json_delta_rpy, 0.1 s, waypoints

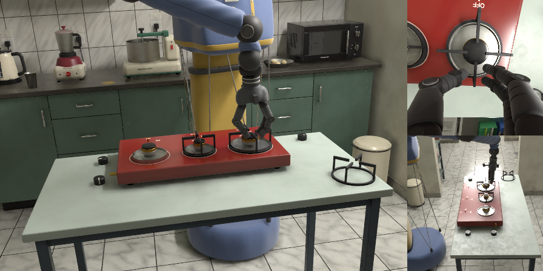R 744 -272 132, -7 8 -99, 21 97 7, 29, tips 0 -27 177, 15 25 178, -15 25 178. Base. Camera 1953 -950 632, -87 35 -34, 39 92 -5

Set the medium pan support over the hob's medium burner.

{"arm": {"position": {"x": -0.1, "y": 0.2, "z": 10.5}, "rotation": {"roll": -0.1, "pitch": 0.1, "yaw": 0.0}, "thumb": {"thumb_x": 0.0, "thumb_y": 0.1, "thumb_z": 0.1}, "index": {"index_x": 0.0, "index_y": 0.8, "index_z": 0.0}, "middle": {"middle_x": 0.0, "middle_y": 0.8, "middle_z": 0.0}}, "base": {"forward": 0.1, "left": 0.1, "turn_left": 0.0}}
